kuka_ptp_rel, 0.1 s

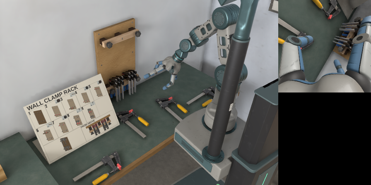R joints 56 -55 12 135 -24 11 11, 513 -9 172, 34 39 -85, 94 -11 32, 103, tips 0 -61 158, 124 0 138, 0 61 158, -124 0 138. Torso joints 549. Base. Camera -533 855 1119, 65 -45 -61, -57 -82 0

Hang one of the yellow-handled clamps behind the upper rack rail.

PTP_REL {A1 -1.88, A2 -0.38, A3 -0.37, A4 0.72, A5 3.12, A6 0.78, A7 3.34}
GRIP(103.6)
